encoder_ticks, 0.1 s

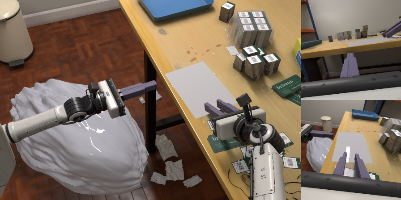R joints -59 127 48 73 -18 36 -61, 683 -288 19, 63 59 -50, 68 -73 0, 28. L joints 58 15 -59 71 -140 8 14, 726 -72 -28, 73 -68 0, -68 -73 0, 0. Torso joints 20. Camera 27 -380 775, 60 27 -75, 41 -91 0
1382,3488,2599,2881,1844,2463,1354,28,2713,2217,1372,2851,452,2134,2211,0,20

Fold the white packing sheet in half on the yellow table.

1372,3490,2595,2880,1861,2455,1335,28,2722,2210,1363,2835,459,2127,2210,0,21
